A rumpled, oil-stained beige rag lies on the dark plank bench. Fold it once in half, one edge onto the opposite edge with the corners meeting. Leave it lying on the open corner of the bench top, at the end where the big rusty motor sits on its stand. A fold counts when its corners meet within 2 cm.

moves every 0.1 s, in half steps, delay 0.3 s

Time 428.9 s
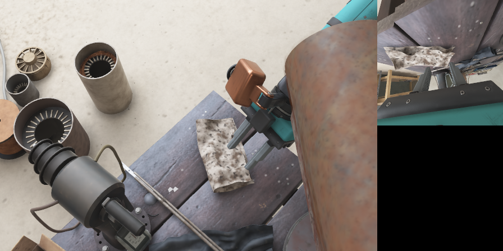C564 R503725339442569458559500419045

R524466542501492498527
R537446566501488498500
R547436581502486497519
R552434589504484498500
R551432593504482498513
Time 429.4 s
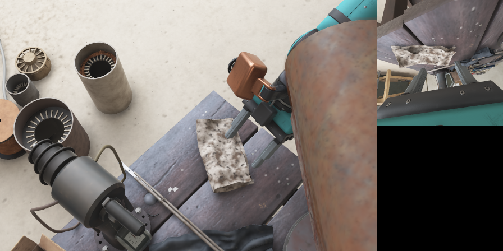C564 R506721345443570456561500421072

R548434587502482497500
R544440579502484497507
R536450565501488498500
R530460551501490498500
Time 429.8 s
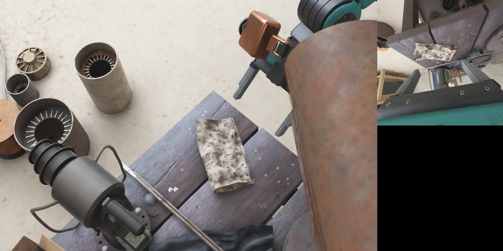C564 R515710360449571452569500427103

R520474533
hold
hold
hold
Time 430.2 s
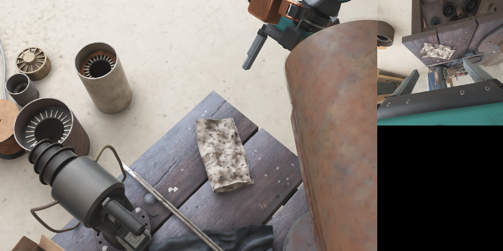C564 R520704369453572449573500432110

hold
hold
hold
R501496503
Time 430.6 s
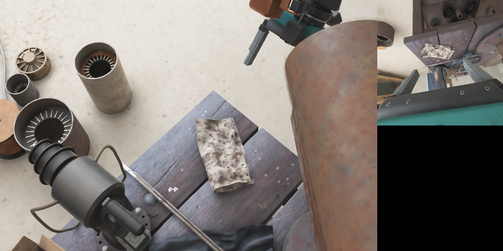C564 R520703370453572449574500432110

hold
hold
R502496501
hold
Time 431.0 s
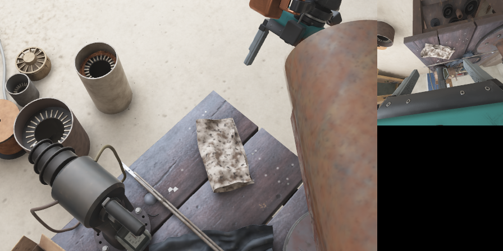C564 R520703370453572449574500432110

hold
hold
hold
hold
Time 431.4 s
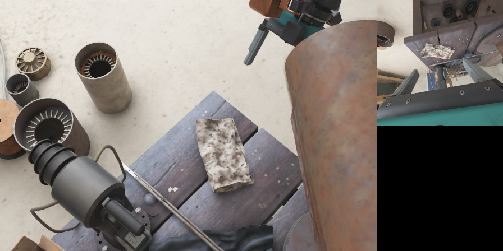C564 R520703370453572449574500432110

done
